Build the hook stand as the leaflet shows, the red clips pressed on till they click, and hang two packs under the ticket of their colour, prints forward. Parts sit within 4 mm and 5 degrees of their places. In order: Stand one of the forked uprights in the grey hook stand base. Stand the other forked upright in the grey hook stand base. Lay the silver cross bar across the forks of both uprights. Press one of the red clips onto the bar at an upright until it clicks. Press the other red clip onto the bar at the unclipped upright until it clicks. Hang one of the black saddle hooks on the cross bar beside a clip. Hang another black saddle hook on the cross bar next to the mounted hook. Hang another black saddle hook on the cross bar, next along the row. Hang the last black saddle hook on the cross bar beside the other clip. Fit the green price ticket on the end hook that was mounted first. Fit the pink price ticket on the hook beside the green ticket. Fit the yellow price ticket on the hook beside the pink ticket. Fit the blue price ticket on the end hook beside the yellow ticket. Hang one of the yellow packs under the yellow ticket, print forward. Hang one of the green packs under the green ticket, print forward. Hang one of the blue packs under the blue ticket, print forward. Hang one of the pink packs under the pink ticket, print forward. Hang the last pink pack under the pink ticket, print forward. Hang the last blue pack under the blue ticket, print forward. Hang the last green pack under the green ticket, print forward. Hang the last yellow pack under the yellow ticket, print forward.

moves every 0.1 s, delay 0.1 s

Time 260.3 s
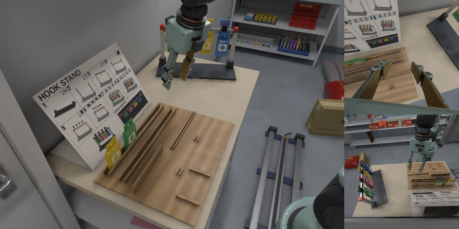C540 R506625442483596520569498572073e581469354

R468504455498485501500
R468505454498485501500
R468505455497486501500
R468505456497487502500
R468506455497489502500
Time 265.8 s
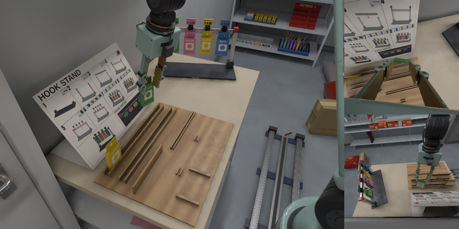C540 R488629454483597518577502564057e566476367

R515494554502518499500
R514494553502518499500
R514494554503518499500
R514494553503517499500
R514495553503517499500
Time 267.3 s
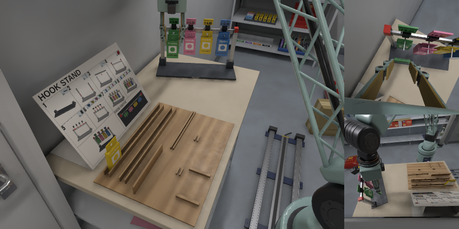C540 R508621532501597524600500493057e560502413

R500500512
R500499506
hold
R500500500
hold
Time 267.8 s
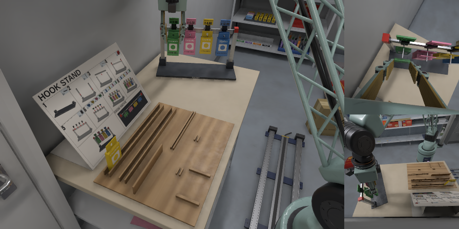C540 R508621535502597526600500493057e559503414

hold
hold
R500500503
R500501507
R500501512
R500501514
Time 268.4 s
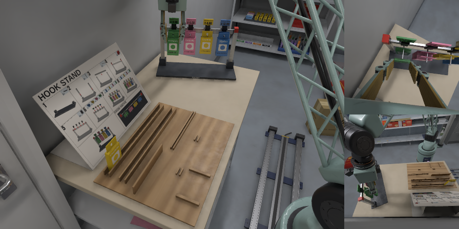C540 R508621537502597525600500493057e559505416

R500501512
R500503508
R500502504
hold
hold
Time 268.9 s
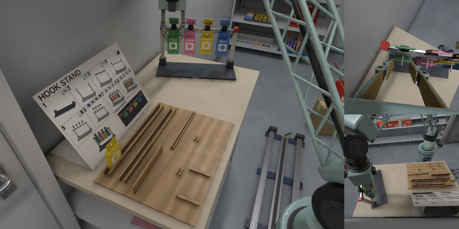C540 R508622542502597526600500493057e559507419

R500500500500500500515
R500500500500500500509
hold
hold
R500499499
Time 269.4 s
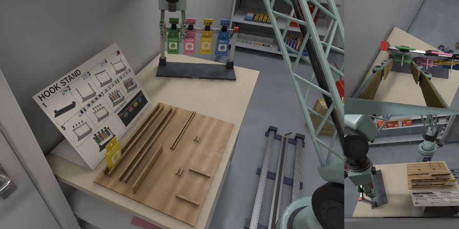C540 R508622542502597526600500493066e559507419

R500496494
R499493489
R498492484
R496494479499500500500
R494496468
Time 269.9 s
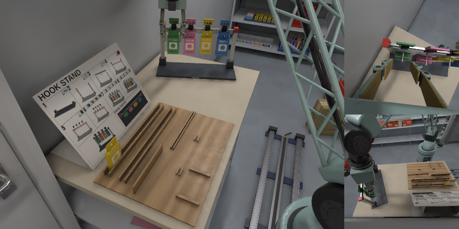C540 R507620536502597526600500493066e559503414

R492498458499500500507
R490500450500498500500
R489501447499496499500
R489501445498493499500
R488501446498490500500
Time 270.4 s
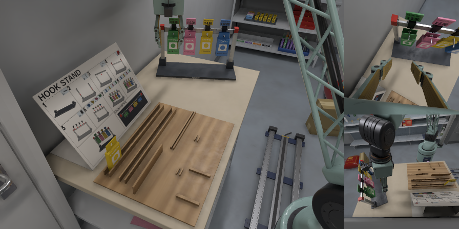C540 R501619509500596527600500499073e560490396

R489501445498486500500
R489501445498485500500
R488502446498484500500
R488502446497484500500
R488502445497484500500
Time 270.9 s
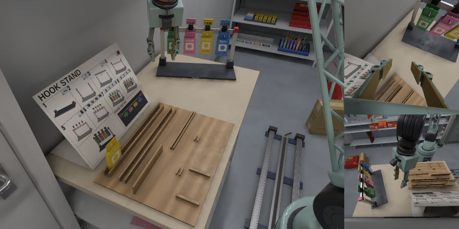C540 R496620483494596527597500524073e564480377

R487502446497484500500
R487503446497484500500
R486505446497484500500
R486504446498484500500
R485504446498484500500
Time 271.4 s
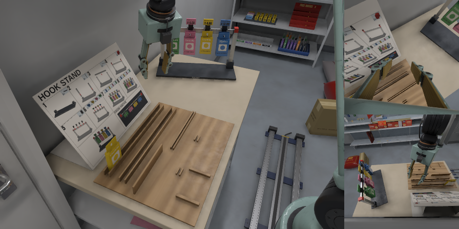C540 R488622450486596524585499553073e568474361

R485504447497484500500
R485505447497484500500
R484505446497484500500
R484505446497484501500
R484505446498484501500
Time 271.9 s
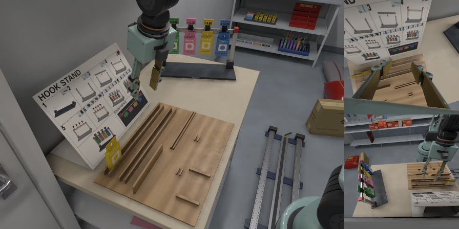C540 R479625422481596519566498575073e570471350

R484505446498484500500
R484506446497484500500
R484505447497486501500
R484505447497489501500
R484506449497492500500
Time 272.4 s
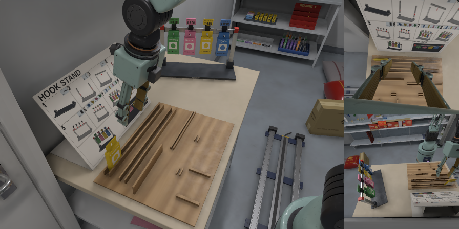C540 R472627396477596514547498588073e570469340

R488506458497495500500
R491506468
R493507481
R495508490
R498506497
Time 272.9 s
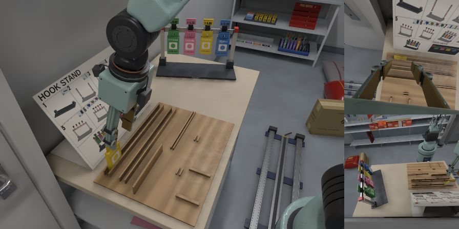C540 R467631378477596512542498591073e567469336

R500504499
R500502500
hold
hold
hold
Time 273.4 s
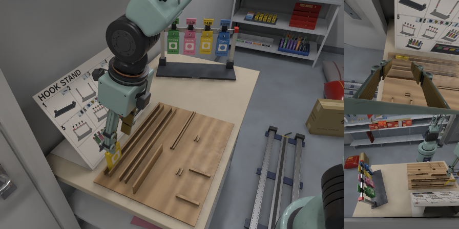C540 R467632378476597511541500591073e567470337

R499504501
R497509501
R495516502
R495520502
R494522503
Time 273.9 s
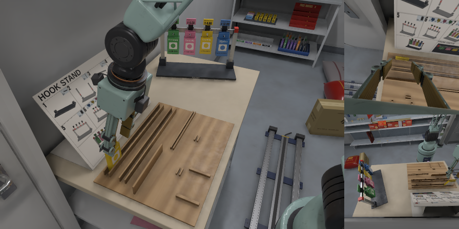C540 R465640379477597510541500591073e561472339

R494521502
R496517502
R497511501
R499505501
hold
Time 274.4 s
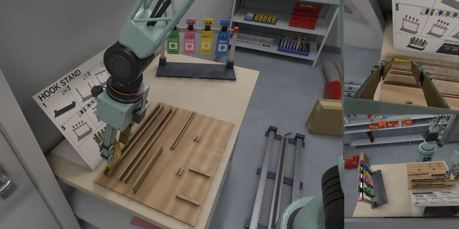C540 R463646380477597510541500591073e554475342

hold
R500499500500500500478
R500500500
hold
hold
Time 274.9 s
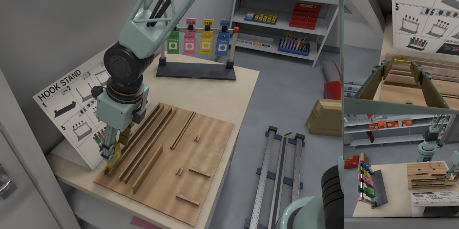C540 R463646380476597511541500591059e554474342

hold
hold
hold
R500500500500500500490
hold
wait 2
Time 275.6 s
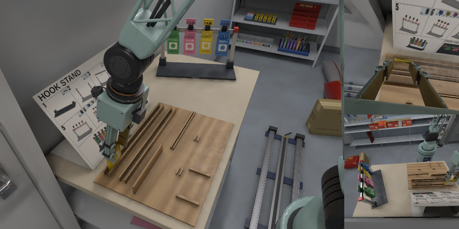C540 R463646380477597511541500591057e554474342

hold
R500493500
R500486500
R501479500
R501478502
R506482511
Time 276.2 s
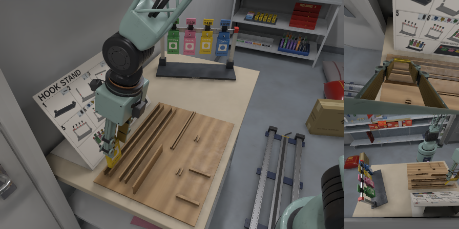C540 R464637380476597511541500591057e560472340

R512489522500501500500
R519494534500503500500
R526493542500505500500
R528493548501508500500
R529494549502511499500
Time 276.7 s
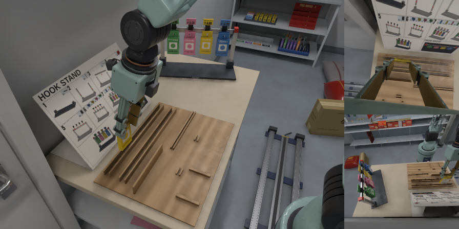C540 R474633398476596510547503588057e568470345

R529495549502513498500
R529495549502514498500
R529494548502514498500
R529495548502514498500
R529496549502515498500
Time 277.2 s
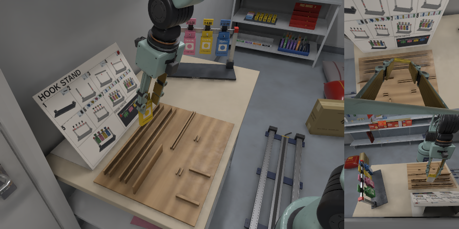C540 R490630424479597515567503575057e573470352

R528496549502515498500
R529495548503514498500
R529495548503514498500
R529495549502514498500
R529496549502514498500
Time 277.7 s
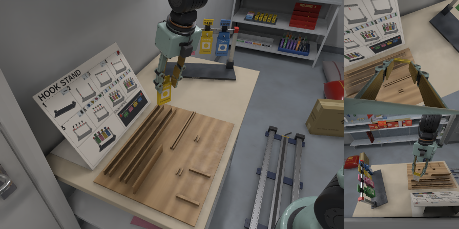C540 R505627449484597519583503556057e576472361

R529496549502514498500
R529496549503515498500
R529496549502514498500
R529496548502514498500
R528497549502514499500
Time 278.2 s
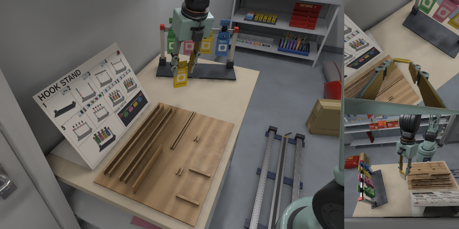C540 R521625475490597522594502533057e578475373

R527496549502514499500
R528496550503514498500
R528497550502514498500
R528497550502514499500
R527497550502513499500
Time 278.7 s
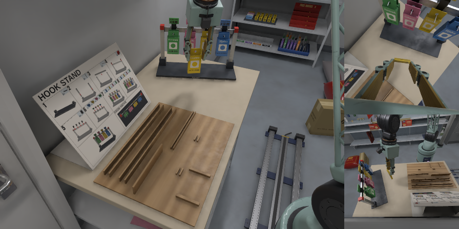C540 R536623501497597523600502508057e580481388

R526497550503511498500
R524497550503510498500
R520498547503507499500
R516498541502504499500
R510500531
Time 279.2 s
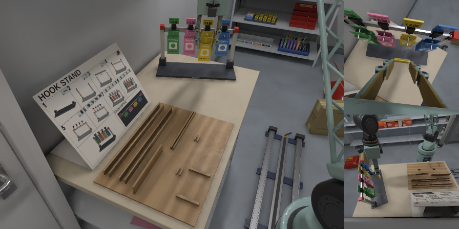C540 R548621526501597523600501494057e582489404

R504500521
R501500512
R500500506
hold
hold
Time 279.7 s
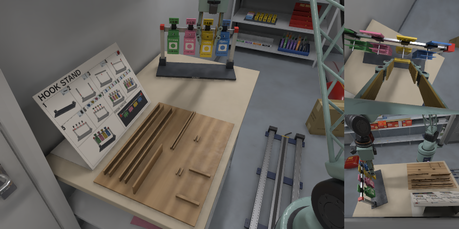C540 R549621532502597525600500493057e581492408

hold
hold
hold
R500500504
R500500508
R500501512
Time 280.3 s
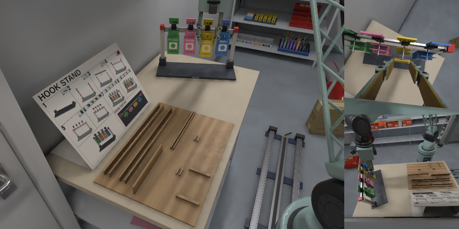C540 R549621534502597525600500493057e581493409

R500502514
R501503512501500500500
R501502509
hold
hold
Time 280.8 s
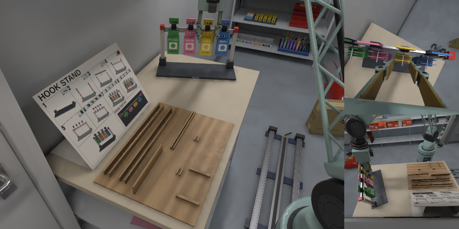C540 R550622539502597525600500493057e581495413

hold
R500500500
R500500500500500500514
R500500500500500500509
hold
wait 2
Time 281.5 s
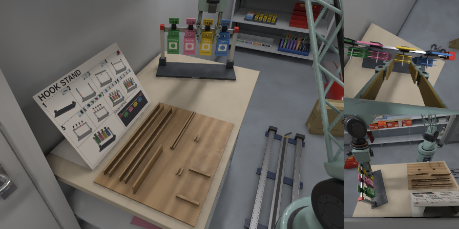C540 R550622539502597526600500493061e581495412

hold
hold
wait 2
R500497496
R499494490
R498490480
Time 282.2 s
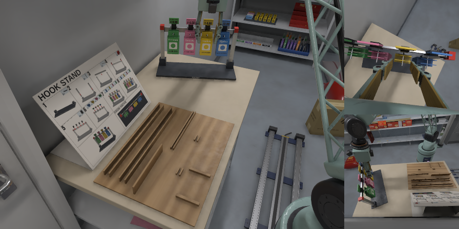C540 R550621537502597526600500493067e581494411

R498490472
R498495465
R497499462499500500523
R497502464
R498501469
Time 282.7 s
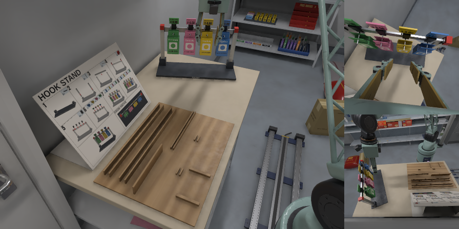C540 R548619519502596527600500493080e582485396

R499502477
R499501484
R499500491
R500501495
hold
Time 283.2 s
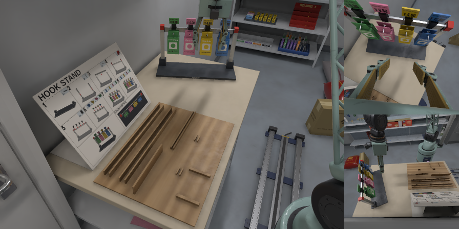C540 R547619511502596526600500493089e583482391

R500500500
hold
hold
hold
hold
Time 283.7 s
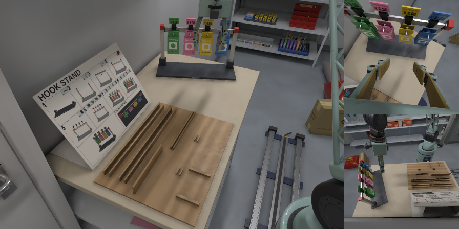C540 R547619511502597526600500493089e583482391

hold
hold
hold
hold
hold
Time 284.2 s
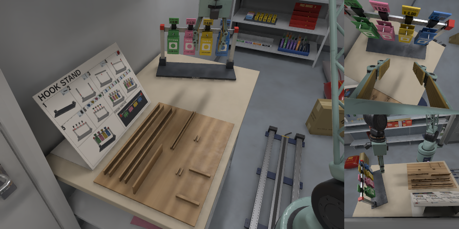C540 R547619511502597526600500493089e583482391

hold
hold
hold
hold
hold
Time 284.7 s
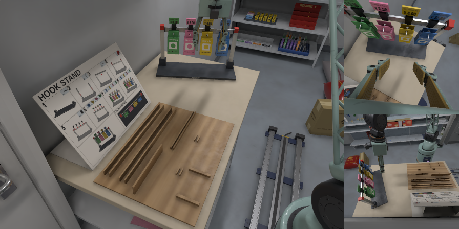C540 R547619511502597526600500493089e583482391

done
